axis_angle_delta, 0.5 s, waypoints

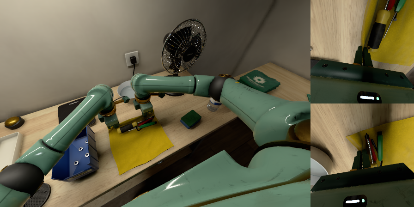R 466 -135 42, 4 1 -100, -100 0 -4, 4. L 465 18 41, 4 0 -100, -100 0 -4, 4. Base. Head -25 50. Camera 115 -32 555, 58 -27 -77, -42 -91 0

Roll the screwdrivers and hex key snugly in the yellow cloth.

right position: -1.9 0.0 1.2; rotation: -0.03 -1.00 0.02 3.2; gripper: 0.0
left position: -1.9 0.0 1.3; rotation: -0.02 -1.00 0.01 2.8; gripper: 0.0
base: 0.0 0.0 0.0
